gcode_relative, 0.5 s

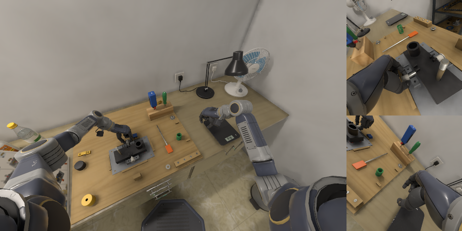R 524 -199 184, -1 1 -100, 76 65 0, 19, tips 15 23 125, 15 71 126, 6 43 74, -10 40 66, -21 39 59. L 502 275 45, -28 -9 -95, -30 95 0, 7, tips 15 -30 124, 16 -60 125, 6 -43 68, -10 -41 61, -22 -40 55. Base. Head -2 50. Camera 112 -2 759, 64 -2 -77, -3 -100 0

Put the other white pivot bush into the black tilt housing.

T1 G91 G1 X0.0 Y0.0 Z0.0 A0.0 B0.0 C0.0 S19.0
T2 G91 G1 X0.0 Y0.0 Z0.0 A0.0 B0.0 C0.0 S15.4
T2 M100 (thumb) -1.3 8.4 0.5
T2 M100 (index) -0.8 -9.7 0.8
T2 M100 (middle) 0.0 0.0 1.1
